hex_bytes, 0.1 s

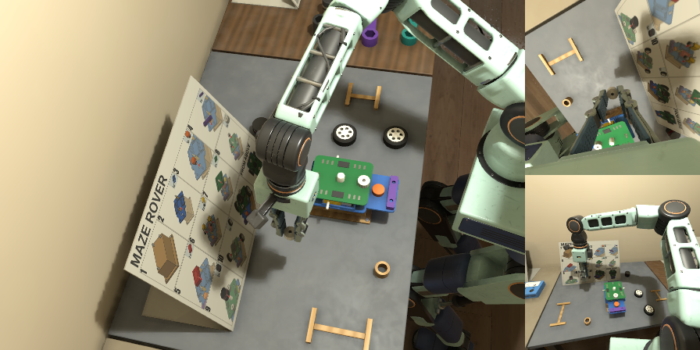R -29 994 488, -1 100 -1, -93 -1 37, 24. Base. Camera 1140, -7 85 52, 100 8 0

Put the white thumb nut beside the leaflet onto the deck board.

79A7F07EA7F37F7717DB2800800800
